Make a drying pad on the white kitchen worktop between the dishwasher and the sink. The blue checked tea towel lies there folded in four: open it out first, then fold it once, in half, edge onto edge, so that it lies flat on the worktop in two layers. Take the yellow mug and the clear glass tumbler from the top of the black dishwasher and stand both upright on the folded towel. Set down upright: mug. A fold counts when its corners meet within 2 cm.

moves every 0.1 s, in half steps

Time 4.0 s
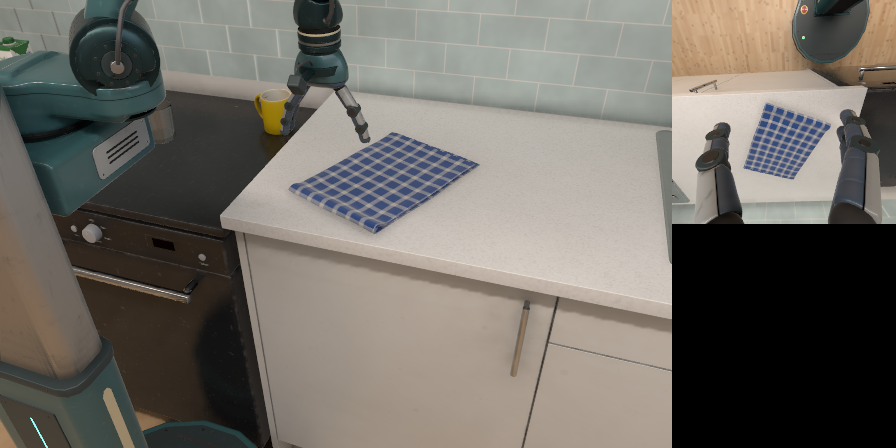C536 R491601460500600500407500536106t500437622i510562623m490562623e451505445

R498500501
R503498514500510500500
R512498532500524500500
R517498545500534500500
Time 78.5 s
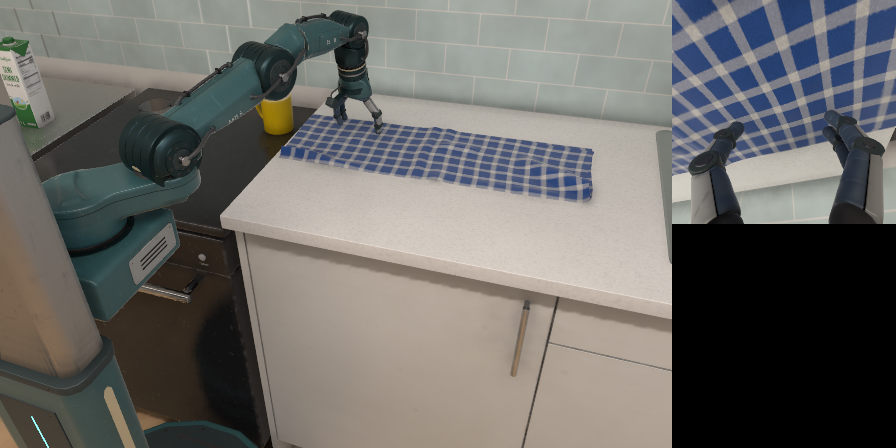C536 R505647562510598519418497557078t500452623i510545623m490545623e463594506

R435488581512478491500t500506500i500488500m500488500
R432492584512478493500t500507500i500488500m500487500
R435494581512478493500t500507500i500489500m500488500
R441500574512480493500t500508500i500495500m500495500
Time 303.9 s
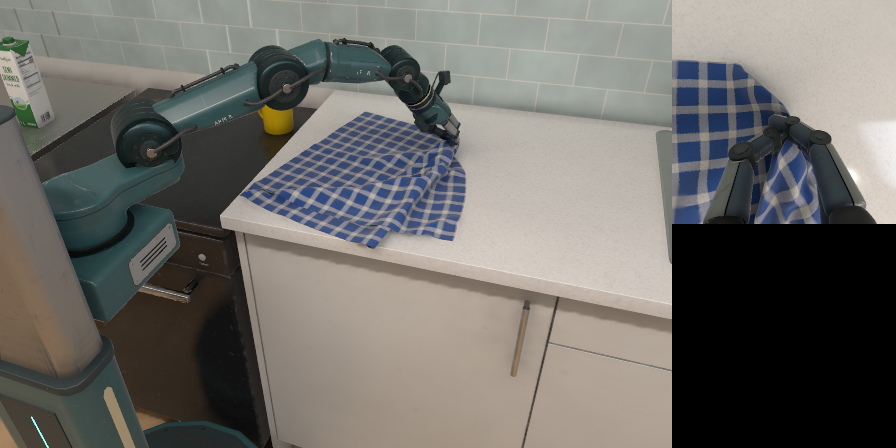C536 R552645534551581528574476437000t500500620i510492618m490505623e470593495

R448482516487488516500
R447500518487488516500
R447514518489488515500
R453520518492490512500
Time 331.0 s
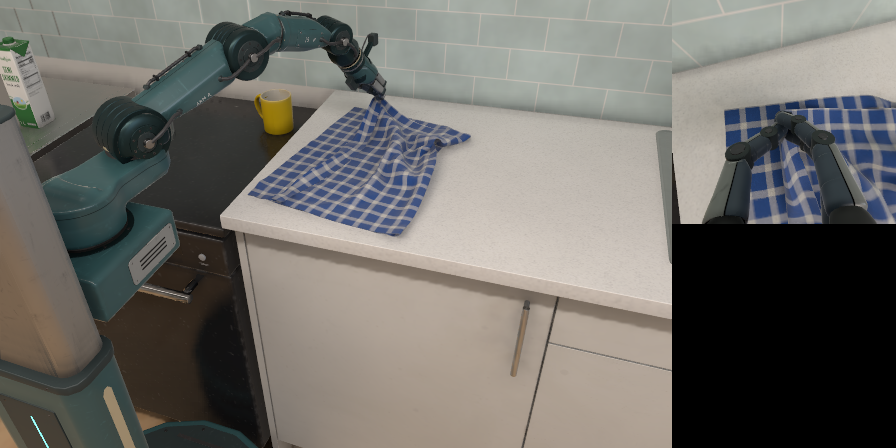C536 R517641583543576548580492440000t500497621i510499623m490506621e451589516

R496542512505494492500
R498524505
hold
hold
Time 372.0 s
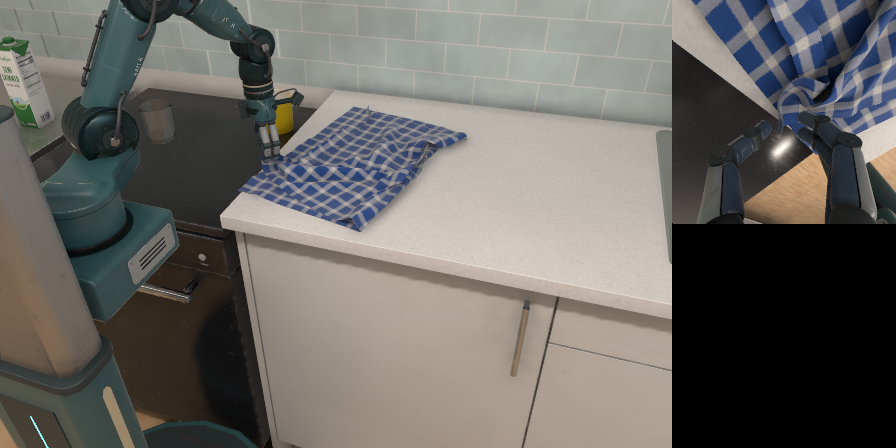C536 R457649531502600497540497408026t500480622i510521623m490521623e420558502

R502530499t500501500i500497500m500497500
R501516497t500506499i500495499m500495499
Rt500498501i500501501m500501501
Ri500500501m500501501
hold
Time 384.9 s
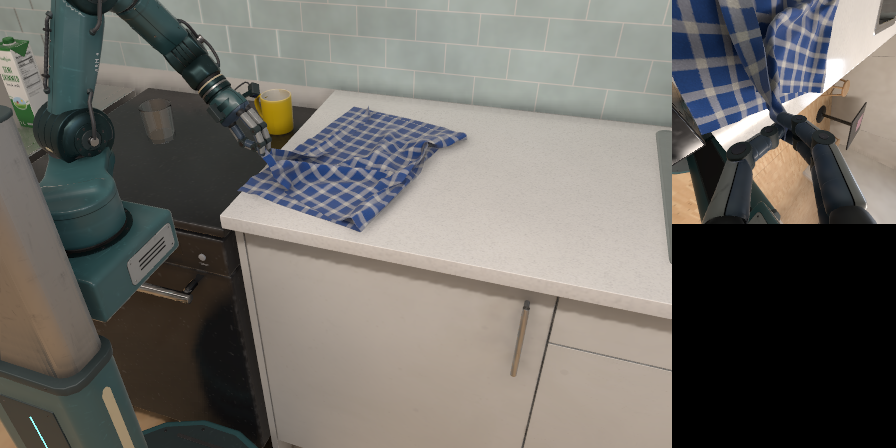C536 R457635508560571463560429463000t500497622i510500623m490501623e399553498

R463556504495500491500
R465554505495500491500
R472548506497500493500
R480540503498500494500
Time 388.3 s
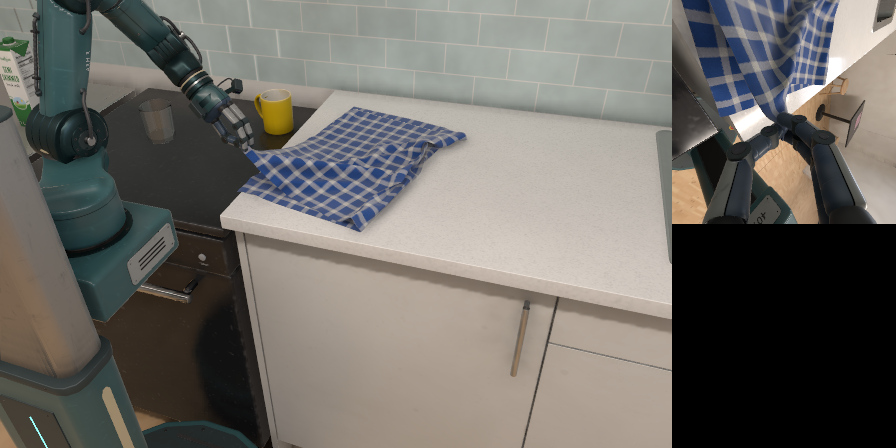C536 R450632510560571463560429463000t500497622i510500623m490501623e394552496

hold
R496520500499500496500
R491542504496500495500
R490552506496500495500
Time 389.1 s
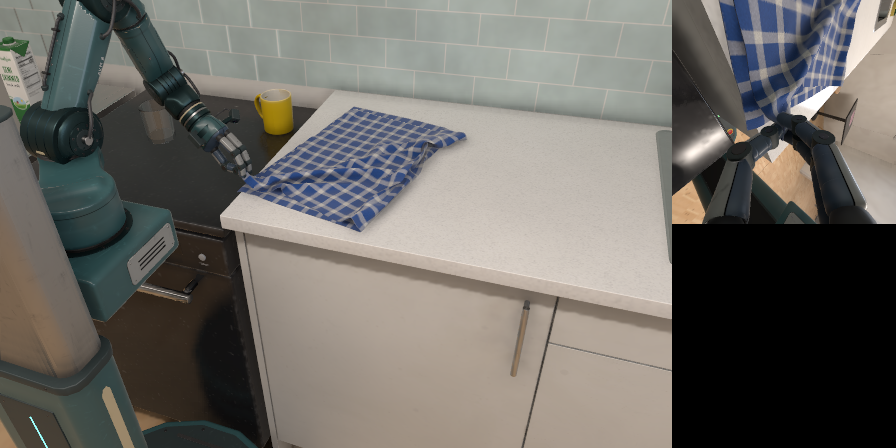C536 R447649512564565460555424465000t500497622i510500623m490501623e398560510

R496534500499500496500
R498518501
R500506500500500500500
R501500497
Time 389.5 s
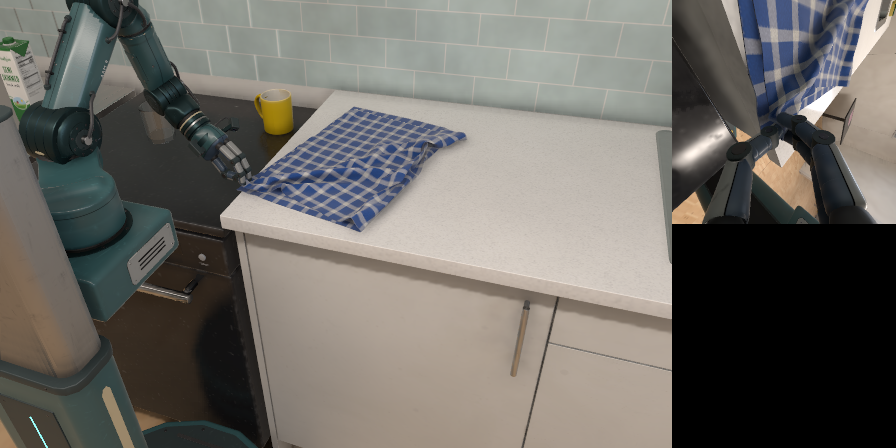C536 R446652512565564459554423466000t500497622i510500623m490501623e399563514

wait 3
Rt500524483i500482488m500482488
Rt500510493i500495495m500495495
Rt500492499i500511499m500510499
Rt500486500i500516500m500515500
Rt500484501i500517501m500516501
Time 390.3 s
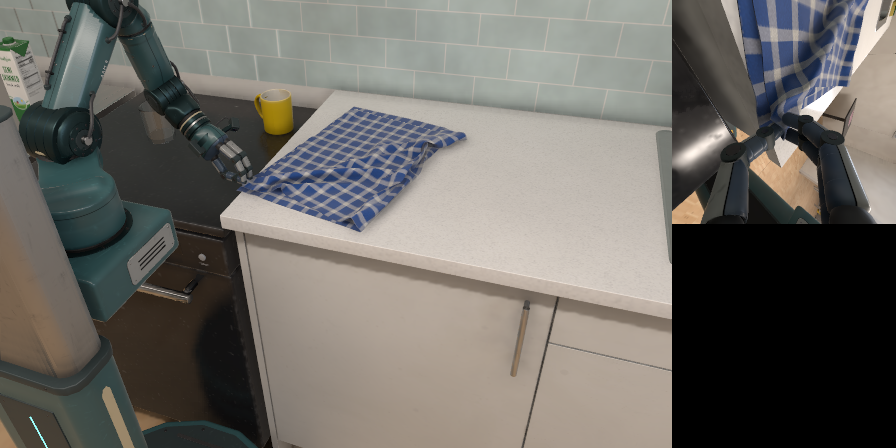C536 R446652512565564459554423466002t500491621i510508622m490508622e399563514

Ri500511501m500511501
Rt500496501i500504501m500504501
Rt500500501
Rt500501500m500499500
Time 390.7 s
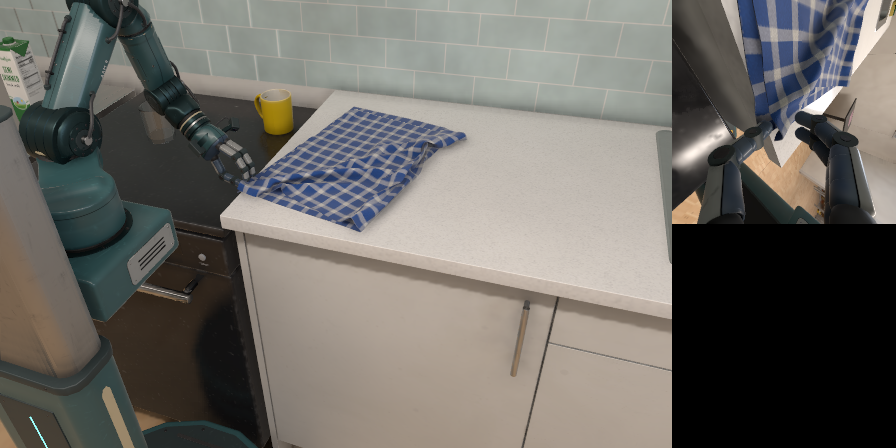C536 R446652512565564459554423466022t500481622i510517623m490518624e399563514

hold
hold
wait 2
R487484505501500502500
R473466514501500504500
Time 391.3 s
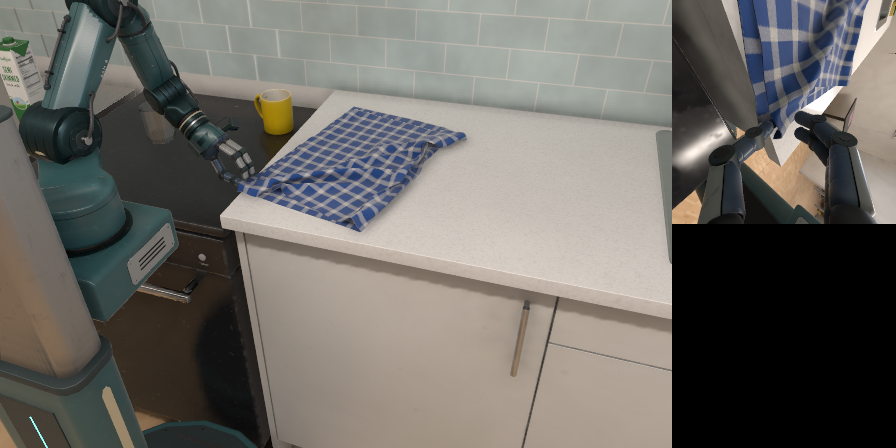C536 R445651513565564459554423466020t500482622i510517623m490517623e398563513

R472444515506498510500
R479432508513500518500
R499432496516500526500
R518440487518500530500
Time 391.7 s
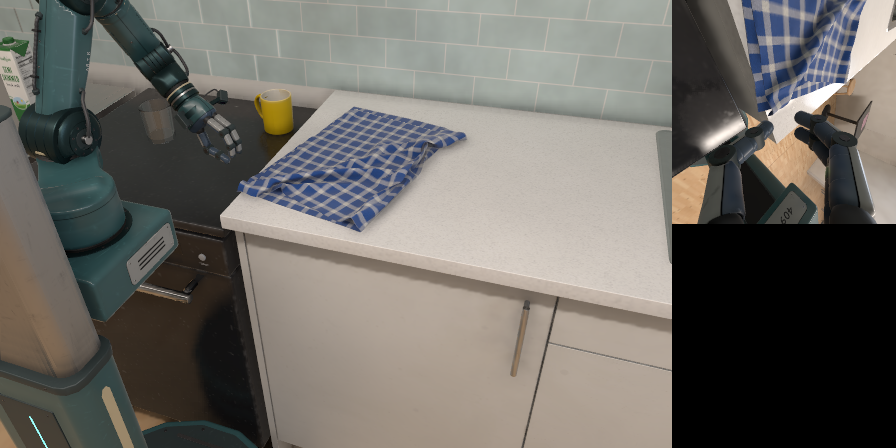C536 R441638515557575465563434460020t500482622i510517623m490517623e392553500

R537450475519502531500
R550456468519500531500
R557460463519500531500
R560462460518500530500
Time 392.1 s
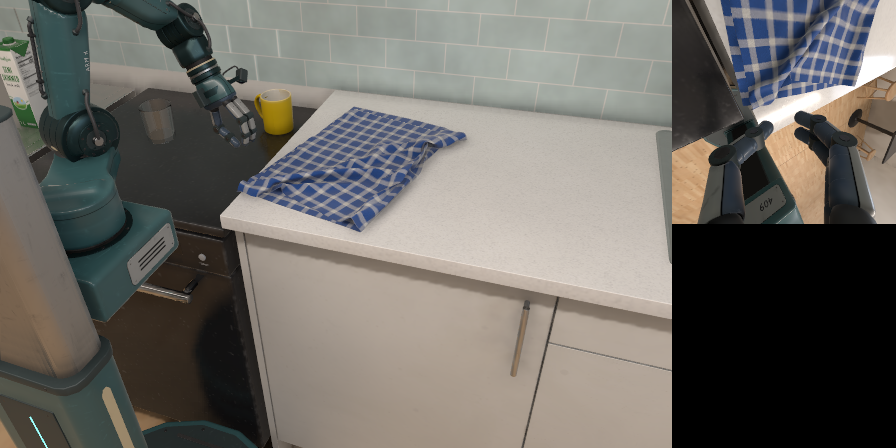C536 R450629509537590477576456452020t500482622i510517623m490517623e394549487

R561464459518500530500
R563466459518498530500
R570472454517498528500
R579480448516498524500
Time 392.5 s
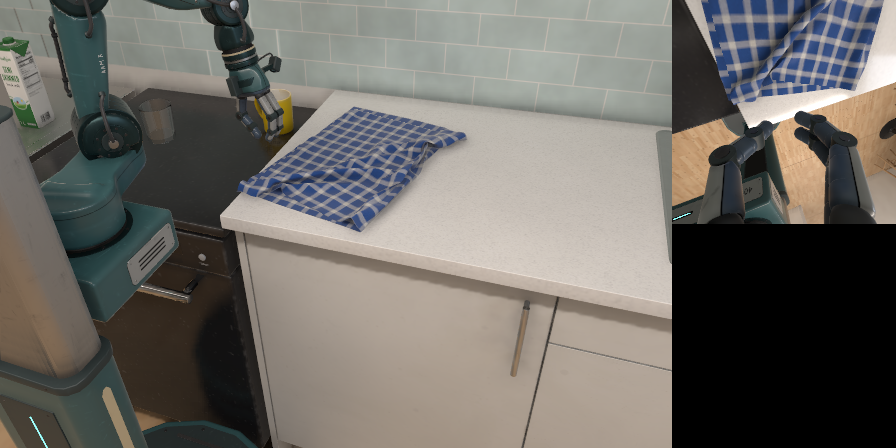C536 R463622501517598489583480448020t500482622i510517623m490517623e404549483

R584490446511500517500
R584498446508500514500
R582500447507500512500
R581500448508500510500
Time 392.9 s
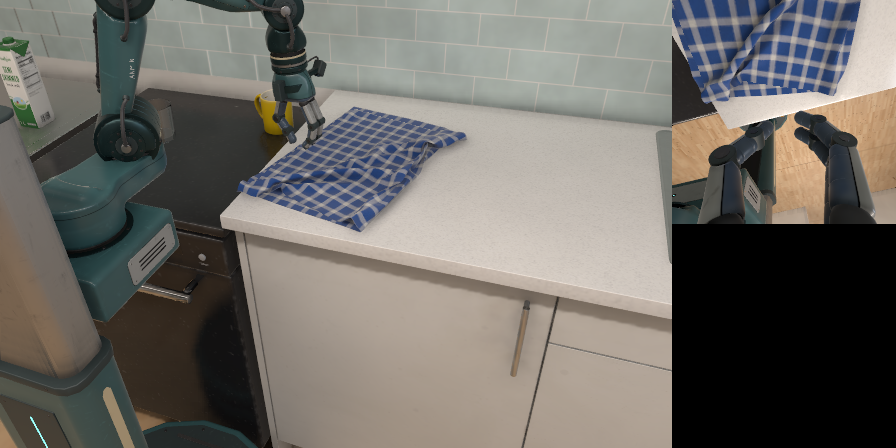C536 R481621490505600496585494447020t500482622i510517623m490517623e423550481

R571500451507500508500
R558500461505498507500
R534500476
hold
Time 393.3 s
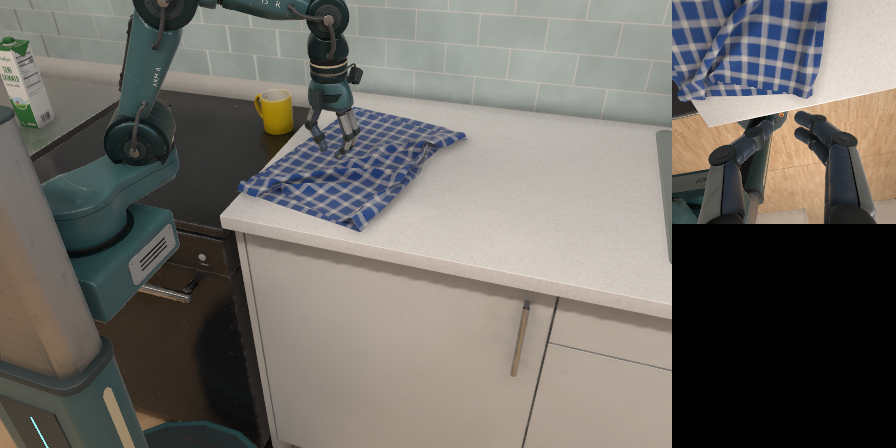C536 R493621483500600500585500447020t500482622i510517623m490517623e437553477

R497498499502502499500
hold
R499498498500500500500
hold
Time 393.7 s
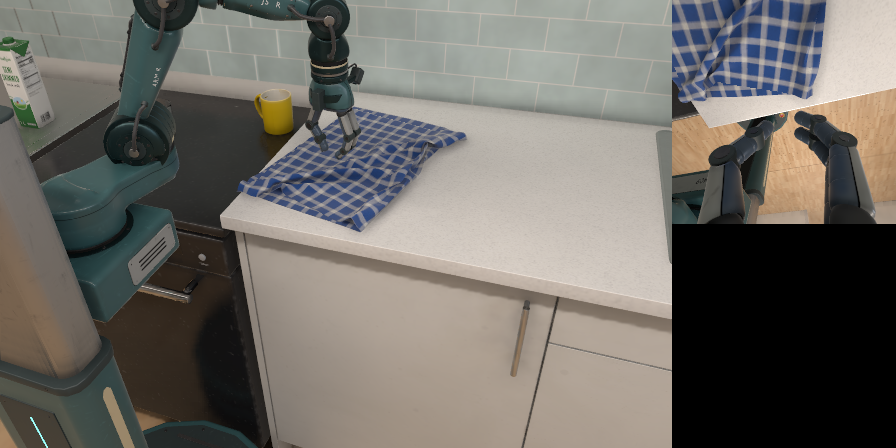C536 R493621482500600500585501447020t500482622i510517623m490517623e437553477

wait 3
R497498499
hold
hold
R497500499
hold
hold
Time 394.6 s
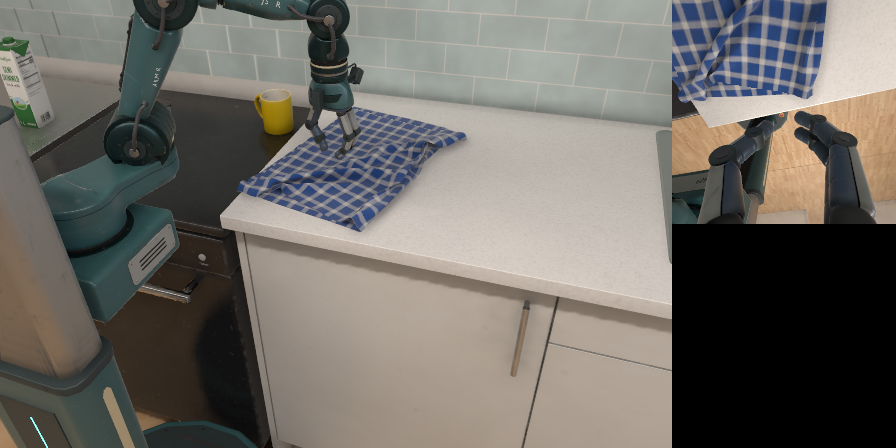C536 R493621483500600500585500447020t500482622i510517623m490517623e437553477

R510522494500506500500t500492500i500508500m500508500
R524546489499512498500t500486500i500514500m500514500
R533562485499516498500t500488500
R535568484499518498500
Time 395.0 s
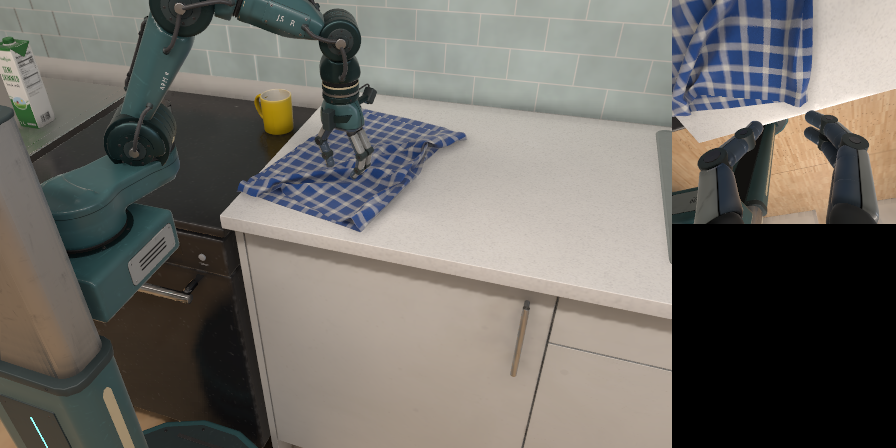C536 R498631481500600500580500440044t500470622i510529624m490529623e442555477

R535572484499518498500e548534501
R531572486499516498500
R521570492501510497500
R509564495501506497500
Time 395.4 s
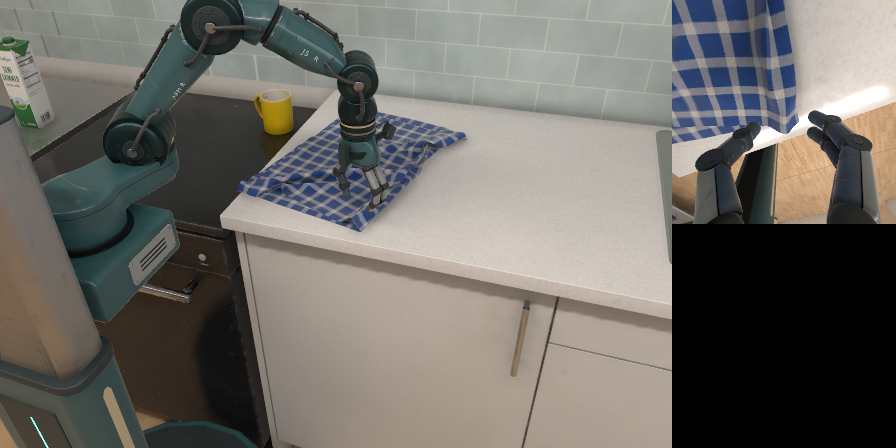C536 R504647479500600500573499432048t500469622i510531623m490531623e452562477

R500552496
R499536498
R497518499
R497504499
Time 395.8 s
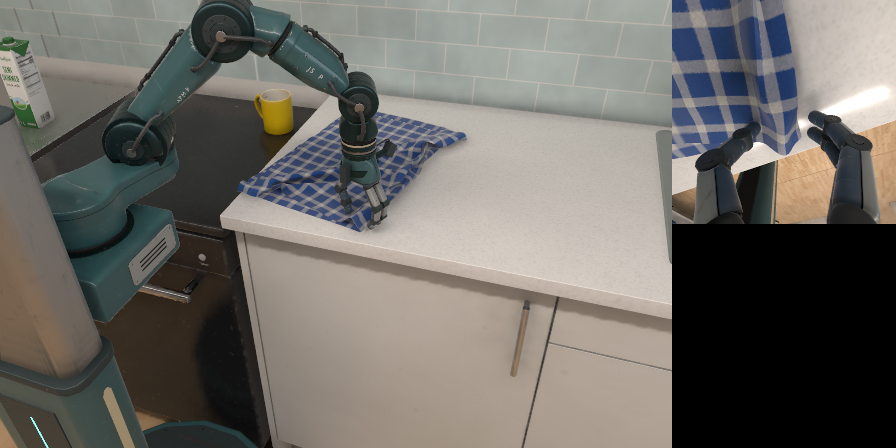C536 R504653478501600500573499432048t500469622i510531623m490531623e455565477

hold
hold
Rt500504500i500496500m500496500
Rt500505500i500495500m500495500
Rt500505500i500495500m500495500
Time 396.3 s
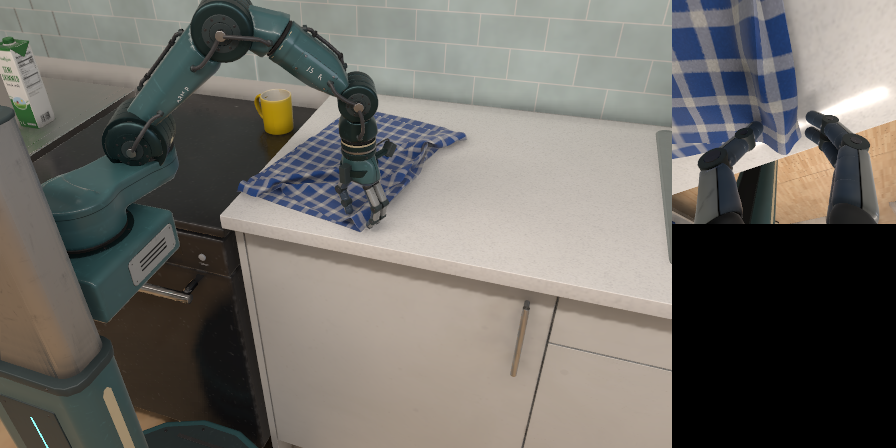C536 R504653478501600500573499432041t500472622i510528623m490527623e455565477

Rt500505500i500495500m500495500
Rt500505500i500494500m500495500
Rt500505500i500494500m500495500
Rt500505500i500494500m500494500
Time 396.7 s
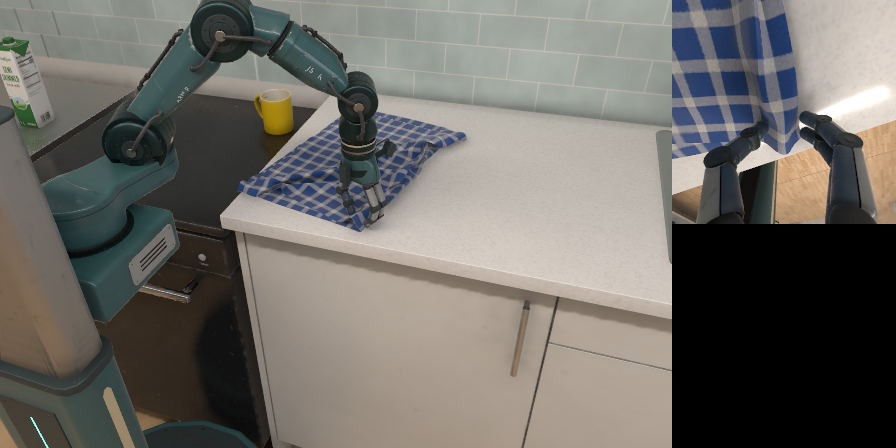C536 R504653478501600500573499432029t500478622i510521623m490522623e455565477

Rt500505500i500494500m500495500
Rt500505500i500494500m500494500
Rt500505500i500494500m500494500
Rt500505500i500494500m500494500
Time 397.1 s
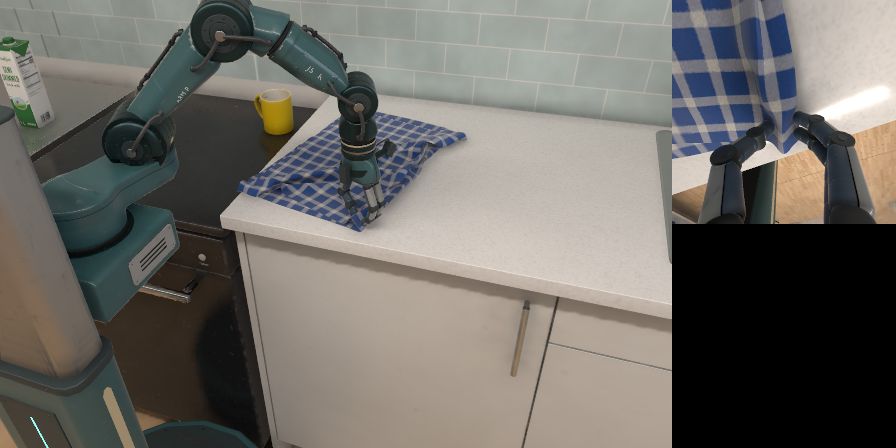C536 R504653478501600500573499432017t500484622i510515624m490515623e455565477

Rt500505500i500494500m500494500
Rt500505500i500494500m500494500
Rt500505500i500494500m500494500
Rt500505500i500494499m500494499
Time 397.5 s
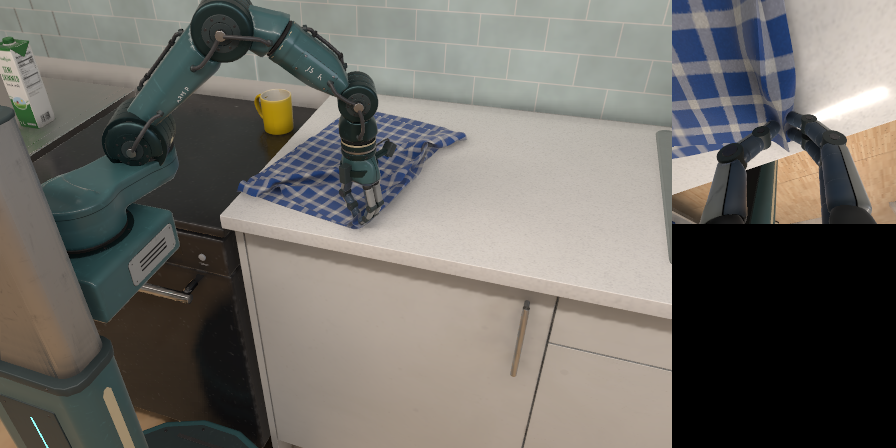C536 R504653478501600500573499432004t500490622i510508624m490509624e455565477

Rt500505500i500494499m500494499
Rt500505500i500494500m500494500
Rt500505500
Ri500493499m500494499
Rt500508497i500493497m500494497
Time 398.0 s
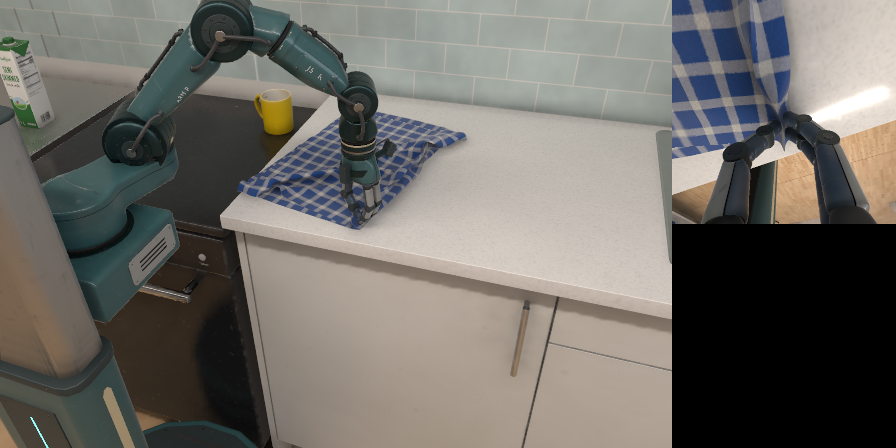C536 R504653478501600500573499432000t500491624i510505625m490505625e455565477

Rt500519490i500484492m500485493
Rt500528482i500477486m500477487
Rt500531479i500474484m500475485
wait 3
R506494493507492508500
R515492488513486517500
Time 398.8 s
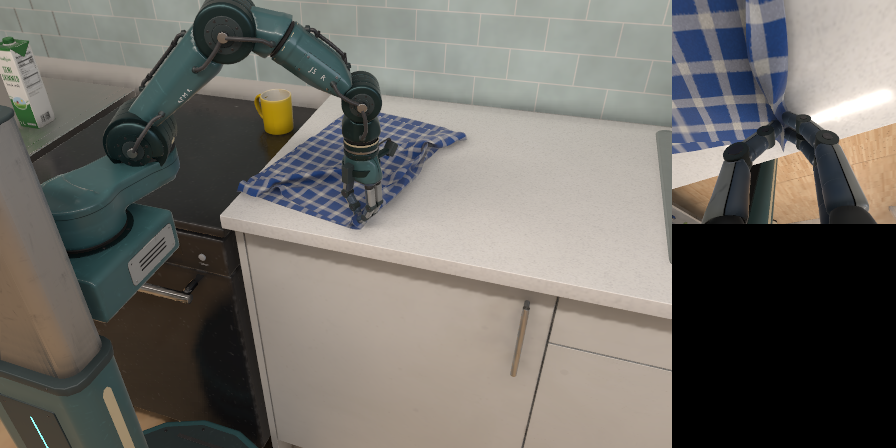C536 R505652478497600503575504434000t500492623i510504624m490504624e456566476

R520492484517486521500
R520494484517486521500
R518498485517486521500
R517500487517486521500
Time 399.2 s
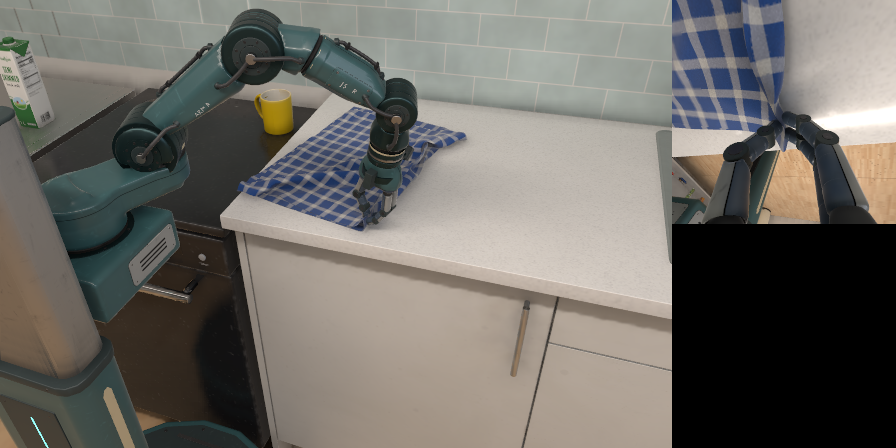C536 R509652475480597513579524444000t500492623i510504624m490504624e467571469

R515500488515486522500
R514502486514488520500
R507502491509492513500
hold
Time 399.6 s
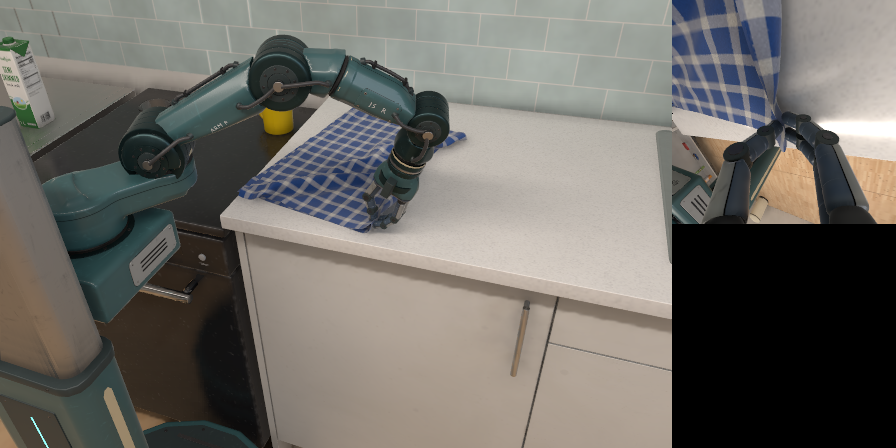C536 R512652473467593519580538453000t500493623i510504624m490504624e476579464

hold
hold
hold
R509500496504500505500
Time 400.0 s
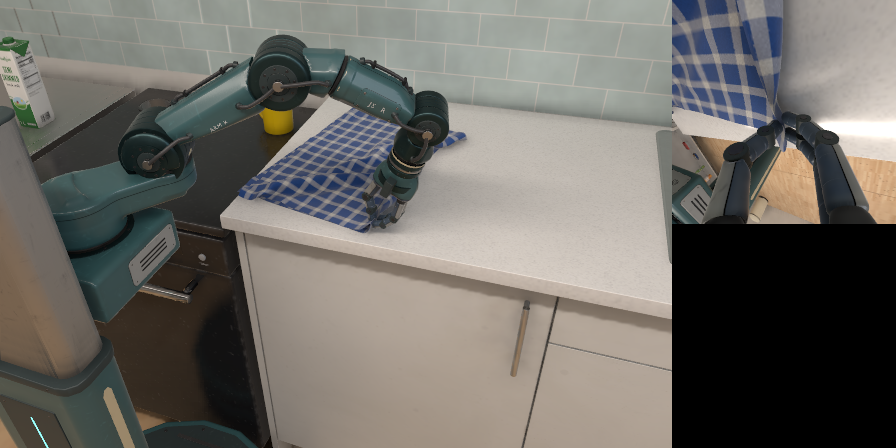C536 R512652474467592519579538453000t500493623i510504624m490504624e476580464

R517500494507500508500
R520502490508498510500
R516502492506498510500
R507500495505500507500
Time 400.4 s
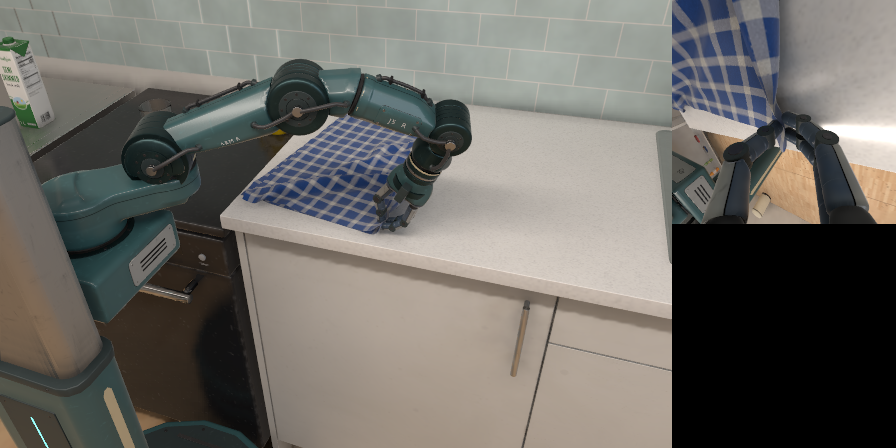C536 R516653472460589523577546456000t500492623i510504624m490504624e482587460

hold
hold
hold
hold
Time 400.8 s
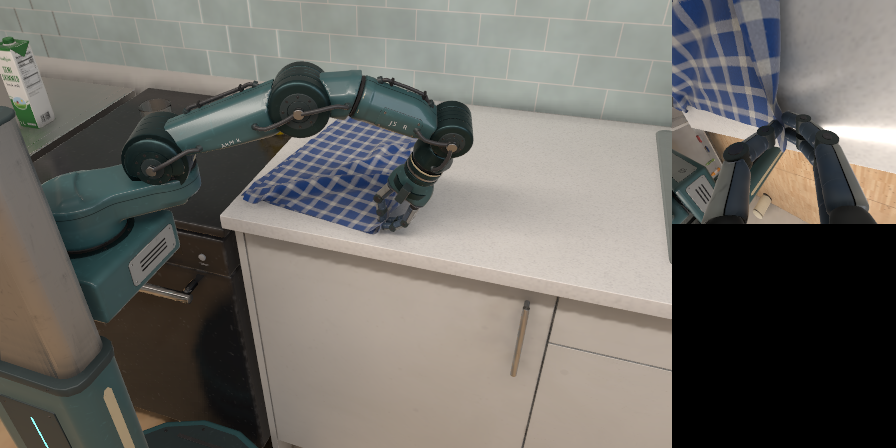C536 R516653472460588524577547456000t500492623i510504624m490504624e482588459

R499496498t500529480i500475485m500477486
R497494499t500521487i500483490m500485491
Rt500504495i500500496m500501497
Rt500491499i500512499m500512500
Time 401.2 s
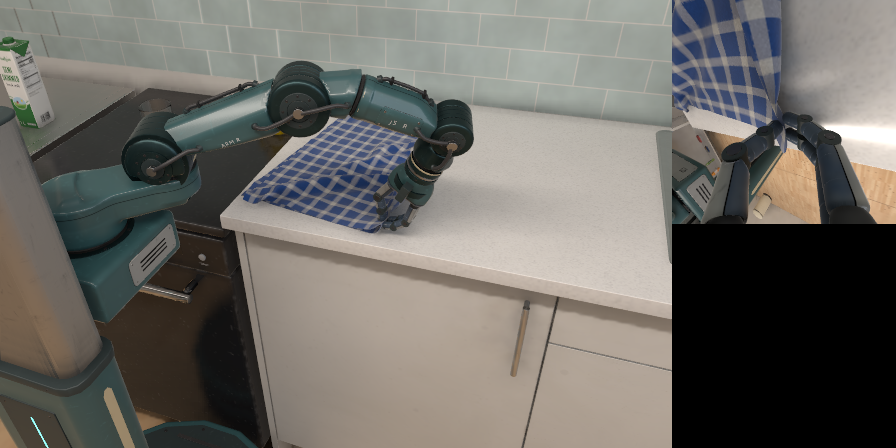C536 R516652472460588524577547456000t500492622i510506623m490506623e482588459

Rt500488500i500514499m500514500
Rt500488501i500513500m500513501
Rt500494500i500506500m500506500
Rt500499500m500501500
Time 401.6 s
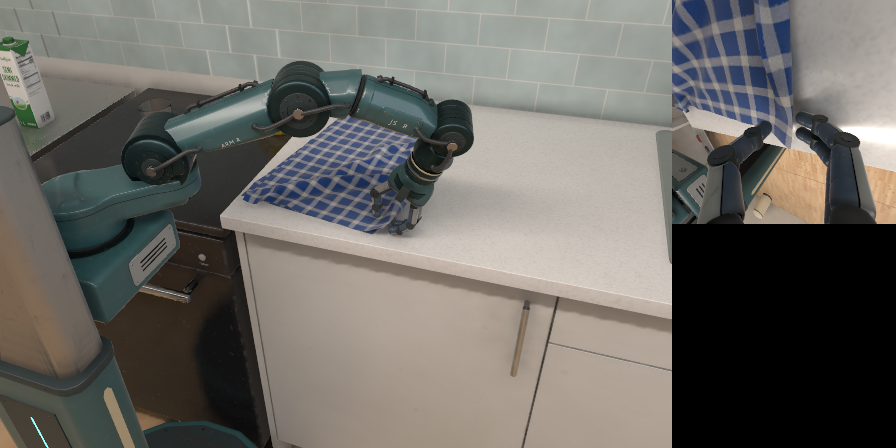C536 R516652472460588524577547456023t500480622i510518623m490518623e482588459

hold
R500494500t500496500i500505500m500505500
R508474499501500497500t500487500i500513500m500513500
R519456504502502493500t500482500i500518500m500518500
R523450526502508484500i500514500
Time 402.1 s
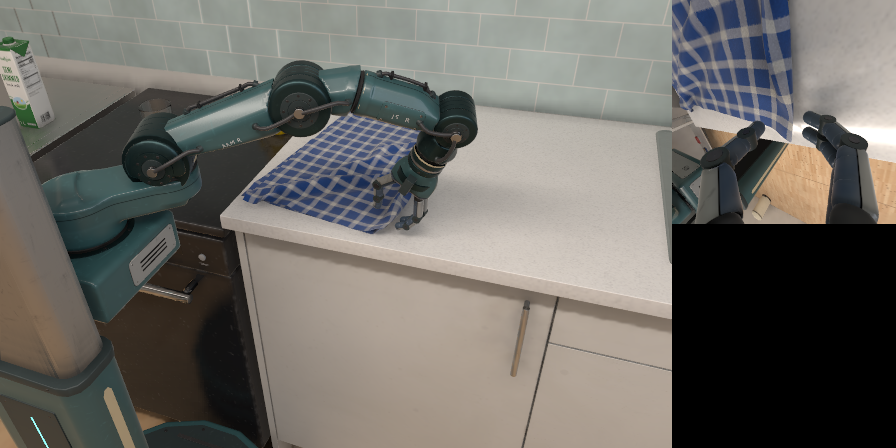C536 R518647472462589524577545455044t500470622i510529623m490528623e482587459

R520456552505514474500
R516464569507518467500
R515470572506518466500
R514474570506518466500
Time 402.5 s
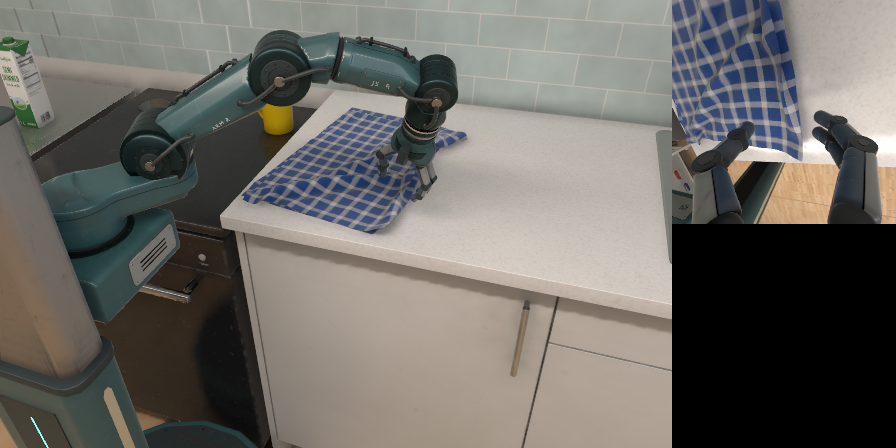C536 R523640486485594531580530448059t500463622i510536623m490536623e474577466

R514474570506518466500
R515474572506518466500
R515474572506518466500
R513476572506518466500
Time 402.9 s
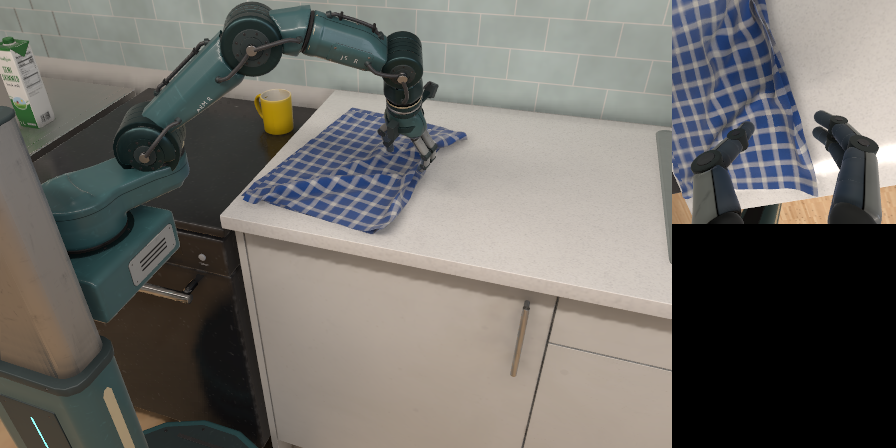C536 R527635501513593535578513438060t500462622i510537623m490536623e464569476

R514478576508518465500
R519486583510516466500
R524496589515514466500
R528506596518510469500
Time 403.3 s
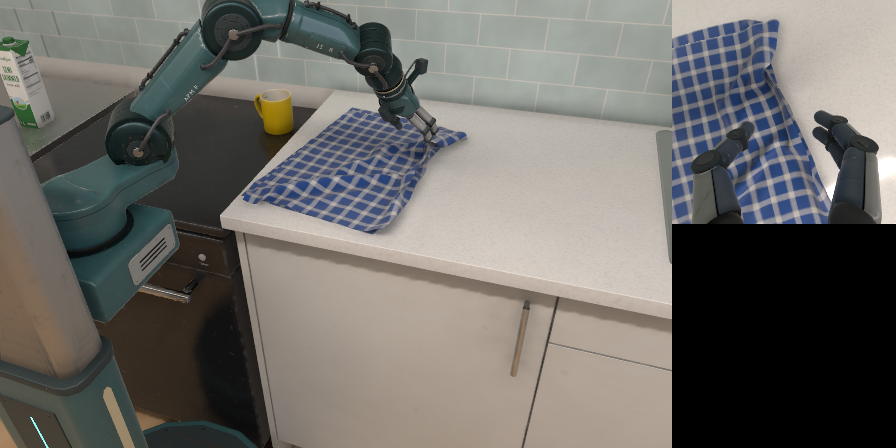C536 R532632519539583539571500430060t500462622i510537623m490536623e456568485

R529510598519508471500
R531512597519508471500e499544552
R529514598521508471500
R530514600521508471500
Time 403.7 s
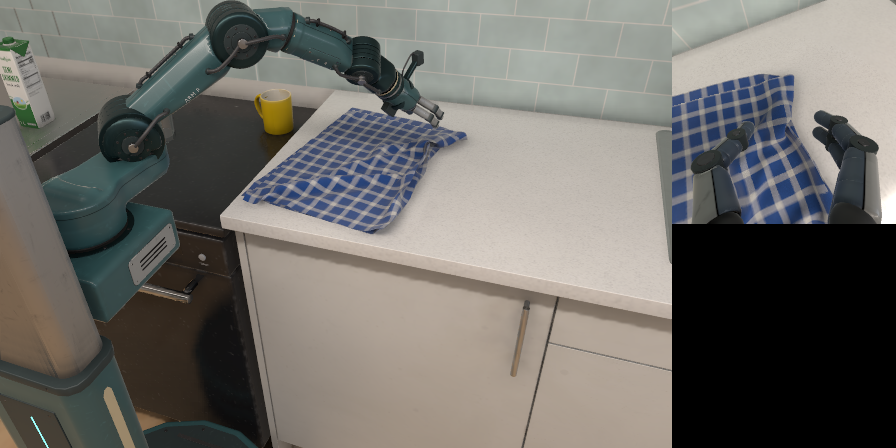C536 R539634541557567547566496425060t500462622i510537623m490536623e456576495

R531514597519508471500
R529520592518506474500
R525528581517506476500
R516536552512504482500
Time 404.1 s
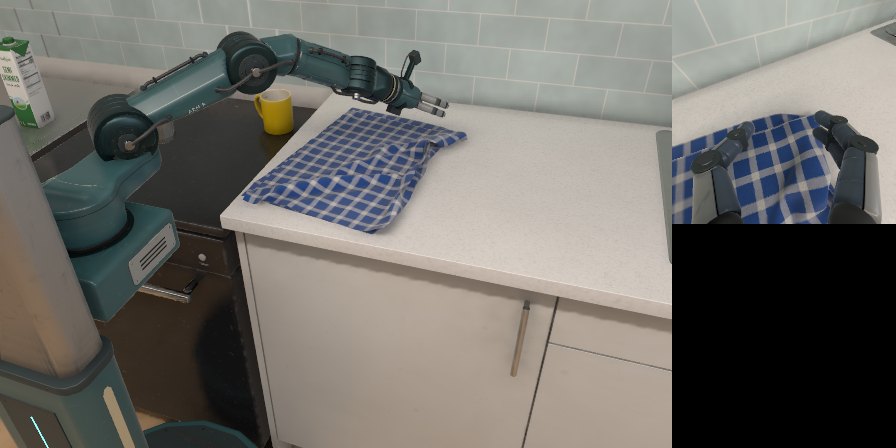C536 R546638560571549551561494421060t500462622i510537623m490536623e456593506

R505540524
R500526506
hold
hold
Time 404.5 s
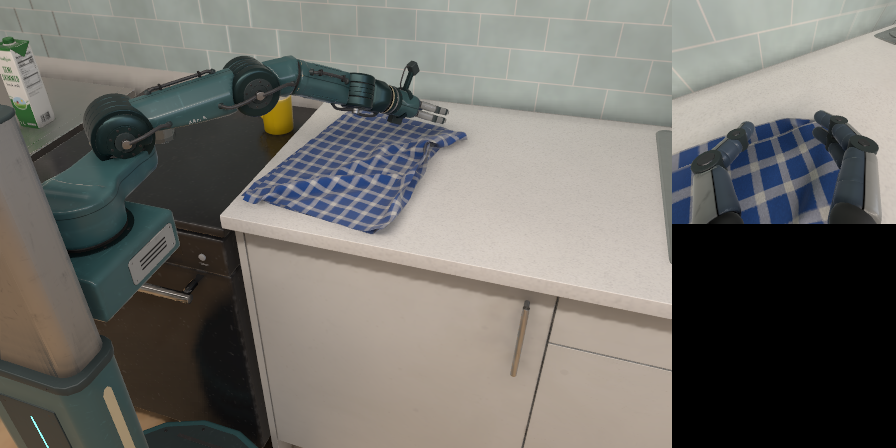C536 R546644563573545551560494420060t500462622i510537623m490536623e456602508

hold
R477498507495492504500t500492500i500508500m500509500
R453496512490484508500t500484500i500517500m500517500
R437494515487480511500t500477500i500524500m500524500
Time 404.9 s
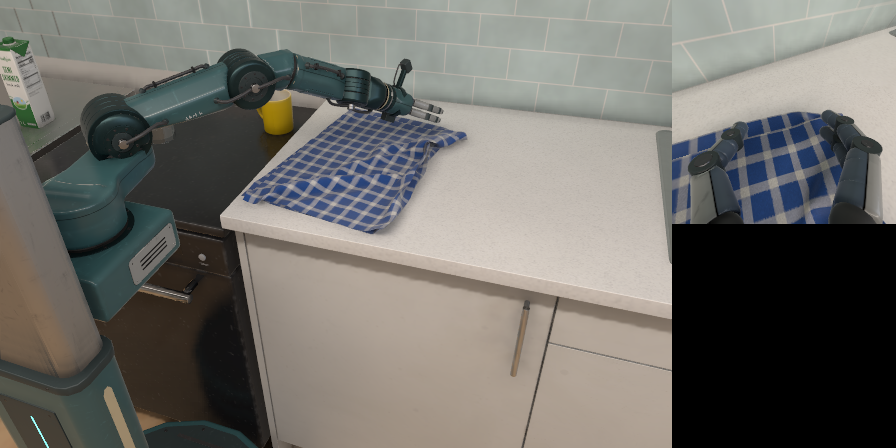C536 R540644565567550555566492426082t500452623i510548624m490548624e454599508

R433496515486478514500t500484500i500516500m500515500
R432496518486476514500i500510499m500510499
R432498518486476514500t500495500
R432500518484476515500
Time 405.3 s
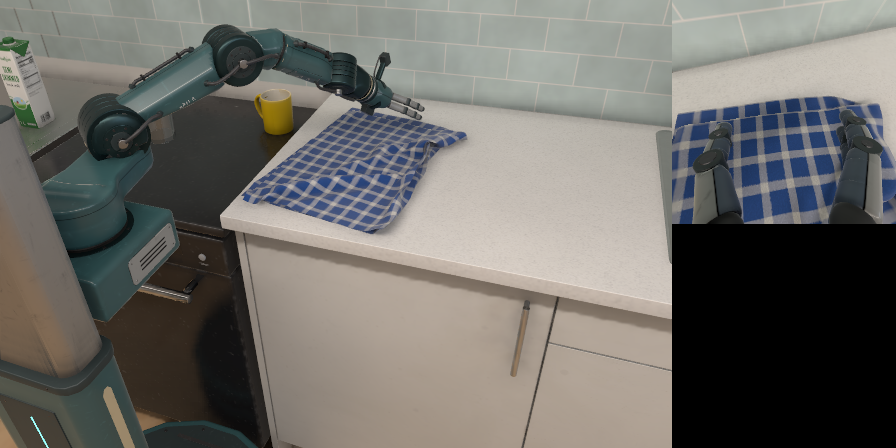C536 R527644569554561559577492437106t500438623i510562623m490562623e450588509

R436506516484478515500i500501500
R450524510489482511500
R468542506494488507500
R485542501
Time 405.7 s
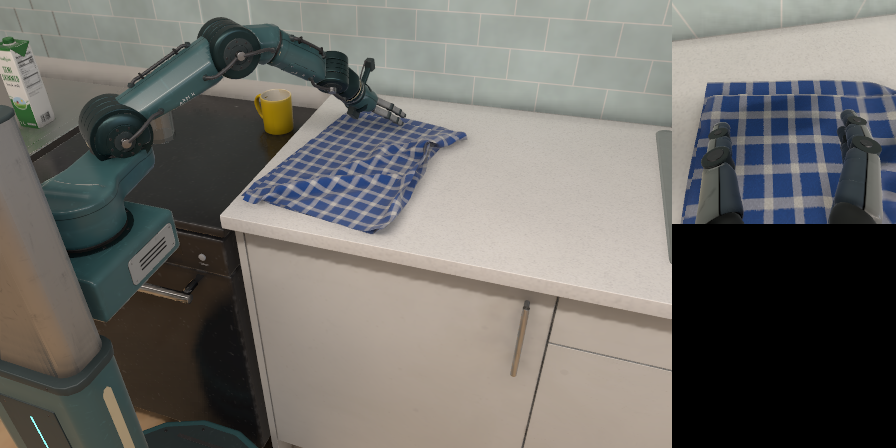C536 R516650572541570559585494449106t500436623i510563623m490563623e449585510

R496532500
R501516497
R501504497
hold
hold
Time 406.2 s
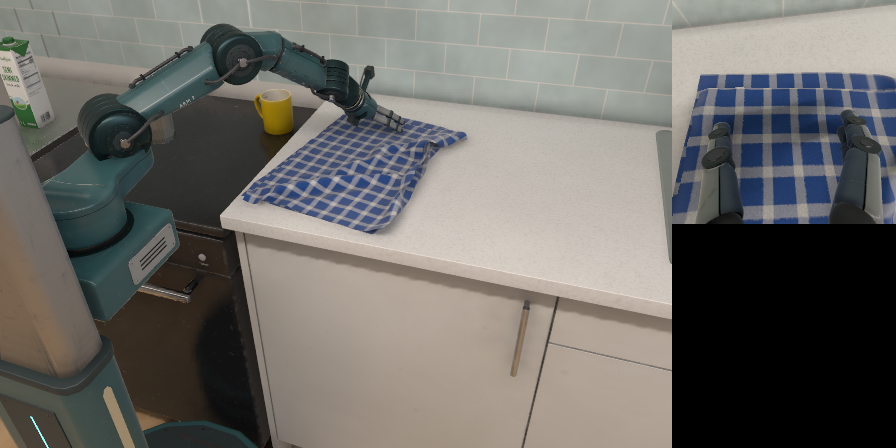C536 R516653572541570559585494448106t500436623i510563623m490563623e449588511

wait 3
R499504498501500502500
R499508498
R501506502
R504500505
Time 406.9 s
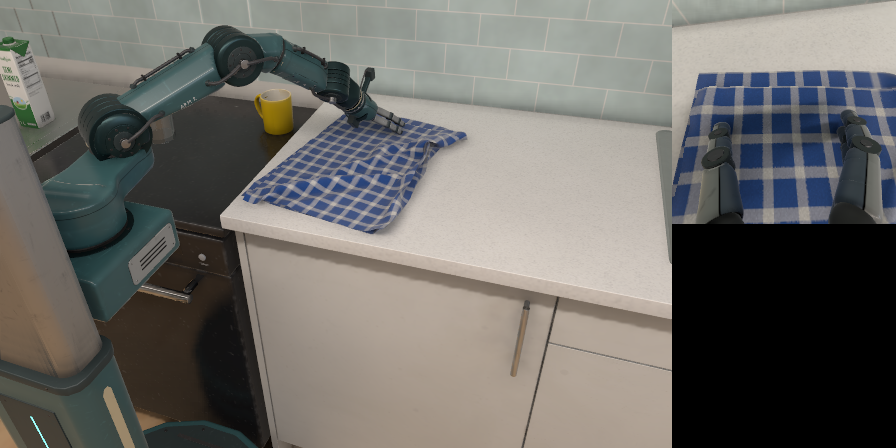C536 R516654573540570559586495449106t500436623i510563623m490563623e450589511

R505498507
R505498507
hold
R500500500
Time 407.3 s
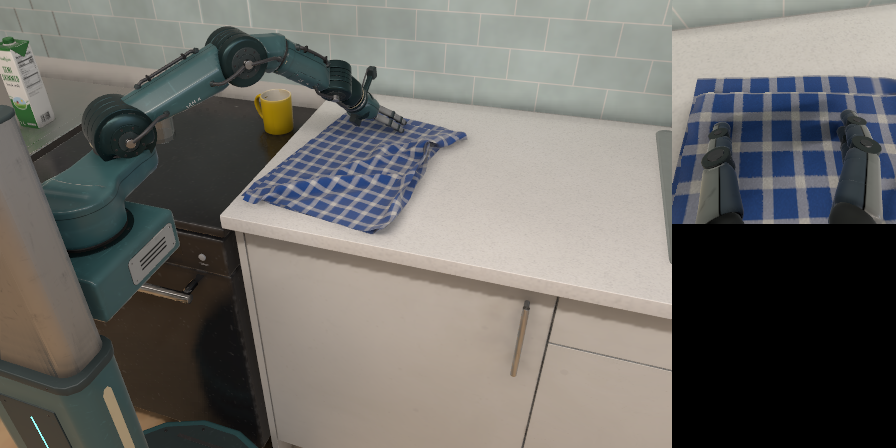C536 R517654574540570559586495449106t500436623i510563623m490563623e451590511

hold
R499498498
Rt500501499
hold
R499500498
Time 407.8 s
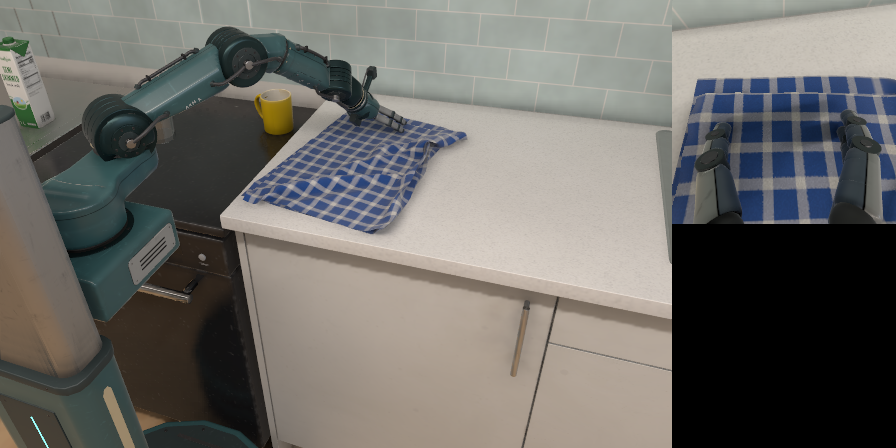C536 R517654575540570559586495449106t500437622i510563623m490563623e451590512

R500500500t500499500
R503500503
R503498503
R503498503
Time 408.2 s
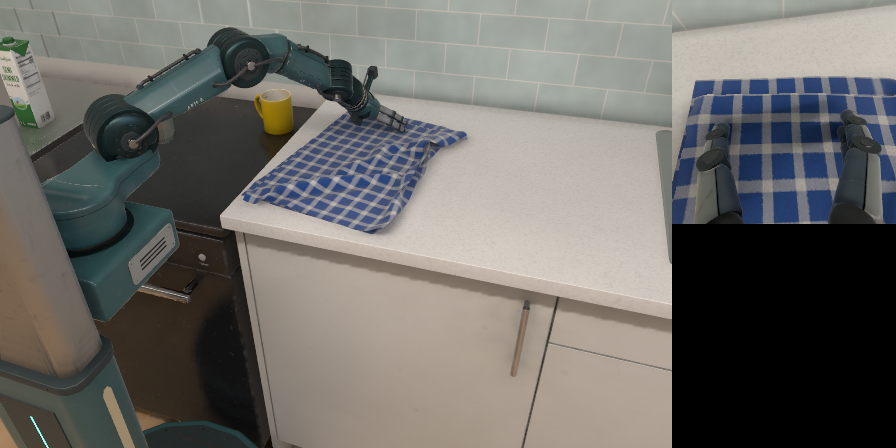C536 R518655575540570559586495448106t500436622i510563623m490563623e452590512

hold
hold
hold
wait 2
R501500502
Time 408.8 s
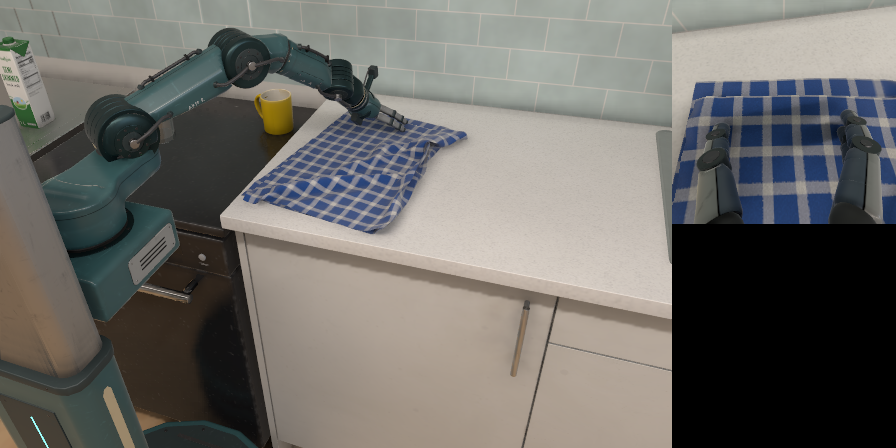C536 R518655576540570559586495449106t500436622i510563623m490563623e452591512

R501502504
R504502505
R504500505
R504500505
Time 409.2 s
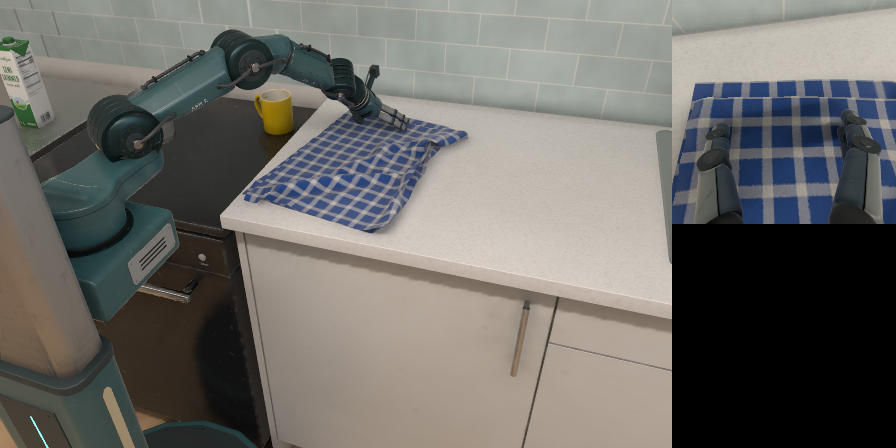C536 R519655577540570559586495448106t500436622i510563623m490563623e453592512

R502500506t500501500
hold
Rm500500501
hold
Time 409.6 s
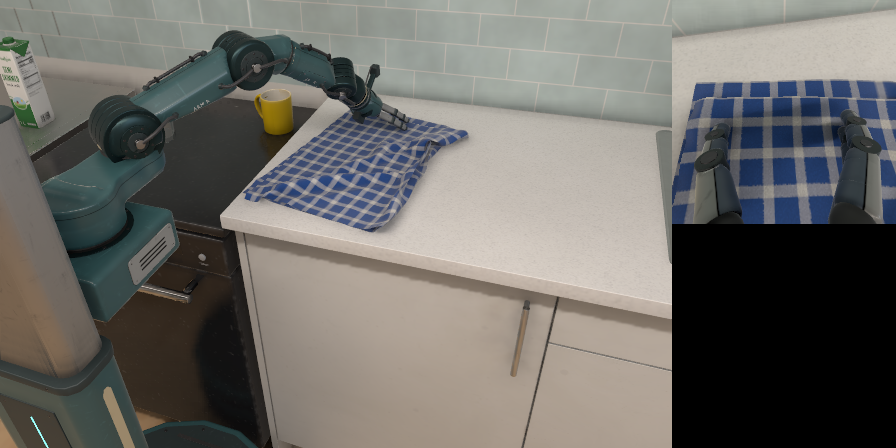C536 R519655578540570559586495449106t500436622i510563623m490564623e454592513

Rm500499501
hold
R501490497
R501480497
R499482498m500499500
